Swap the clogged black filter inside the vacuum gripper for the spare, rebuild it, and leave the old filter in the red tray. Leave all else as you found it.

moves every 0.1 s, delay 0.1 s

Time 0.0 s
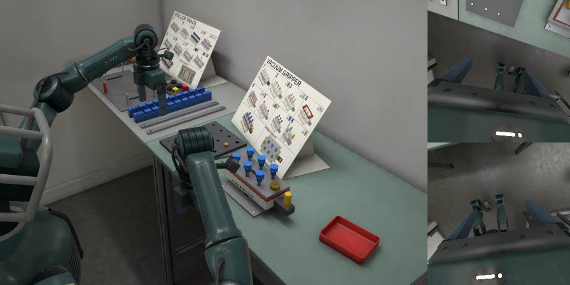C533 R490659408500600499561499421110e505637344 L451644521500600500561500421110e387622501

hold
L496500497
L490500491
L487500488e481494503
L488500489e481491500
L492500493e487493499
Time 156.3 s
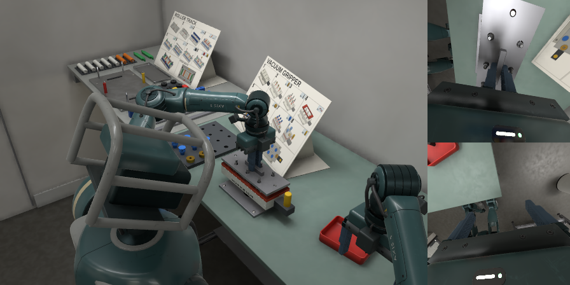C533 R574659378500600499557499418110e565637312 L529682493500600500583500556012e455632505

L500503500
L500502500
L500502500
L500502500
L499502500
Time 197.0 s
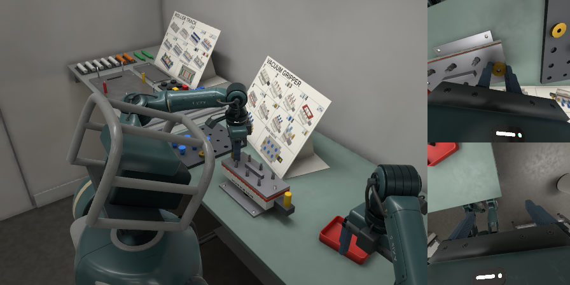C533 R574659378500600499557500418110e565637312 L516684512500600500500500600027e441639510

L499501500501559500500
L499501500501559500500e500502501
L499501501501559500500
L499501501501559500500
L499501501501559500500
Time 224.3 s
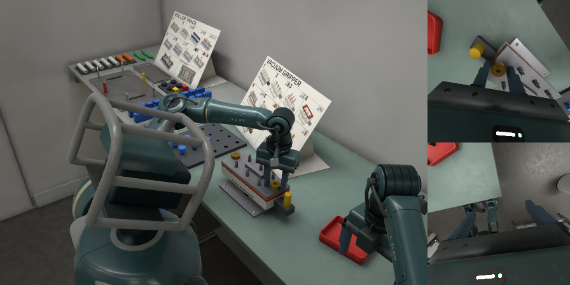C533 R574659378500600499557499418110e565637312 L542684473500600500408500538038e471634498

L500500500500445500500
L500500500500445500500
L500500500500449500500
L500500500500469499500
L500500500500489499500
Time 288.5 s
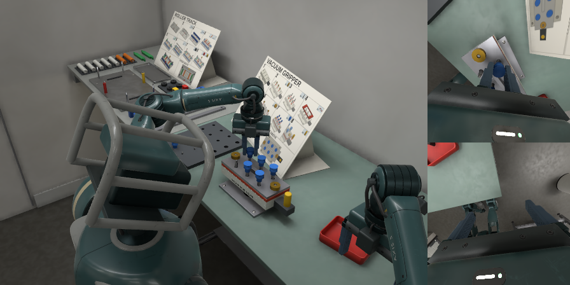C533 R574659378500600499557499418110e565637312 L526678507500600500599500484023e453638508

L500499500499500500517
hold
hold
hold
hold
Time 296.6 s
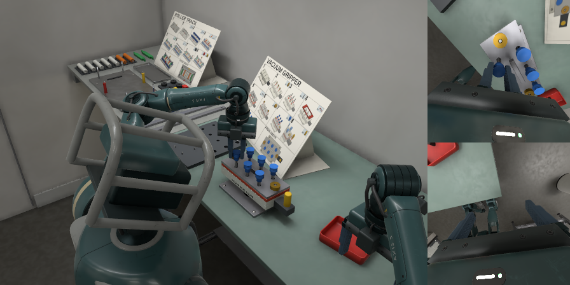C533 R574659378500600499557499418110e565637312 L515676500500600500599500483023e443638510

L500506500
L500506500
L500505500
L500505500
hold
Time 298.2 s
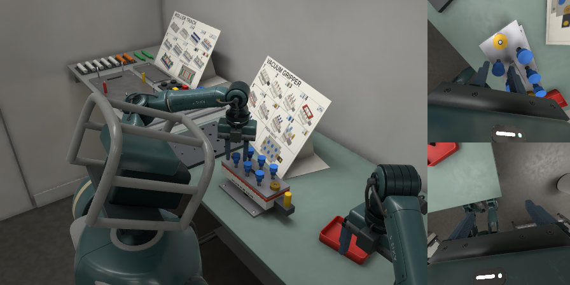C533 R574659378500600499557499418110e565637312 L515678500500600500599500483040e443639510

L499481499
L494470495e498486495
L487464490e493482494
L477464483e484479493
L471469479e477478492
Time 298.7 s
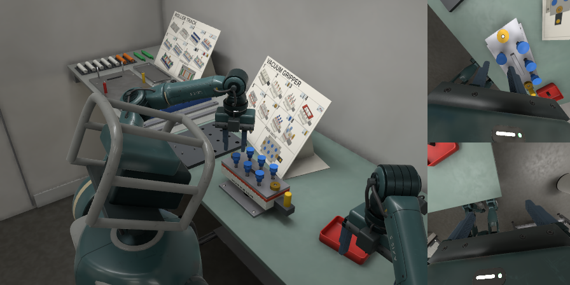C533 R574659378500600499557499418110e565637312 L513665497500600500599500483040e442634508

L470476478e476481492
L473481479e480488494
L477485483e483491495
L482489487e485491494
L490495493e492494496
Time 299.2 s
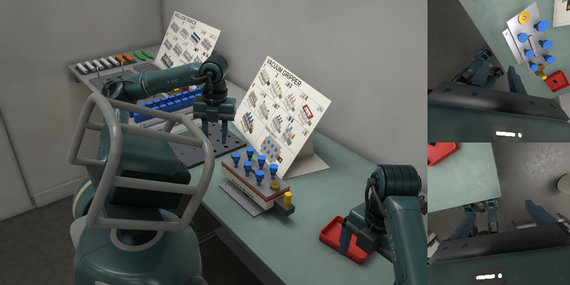C533 R574659378500600499557499418110e565637312 L498652486500600500599500483040e430625505

hold
L500500500
hold
hold
hold
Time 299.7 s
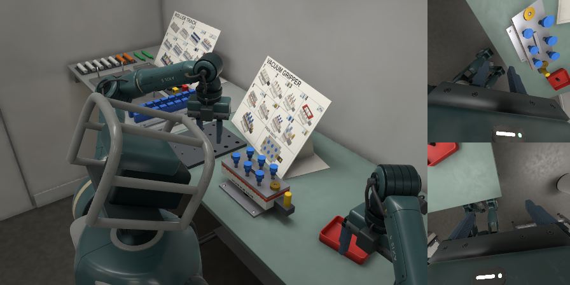C533 R574659378500600499557499418110e565637312 L495651485500600500599500483040e428623503

hold
hold
hold
hold
hold
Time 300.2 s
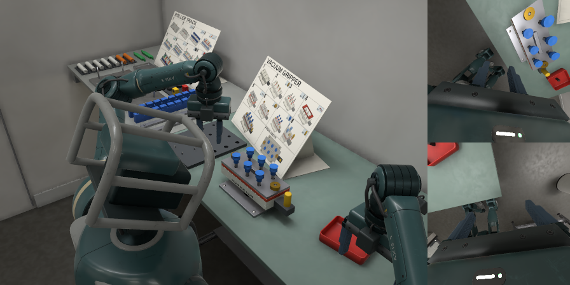C533 R574659378500600499557499418110e565637312 L495651485500600500599500483040e428623504

done
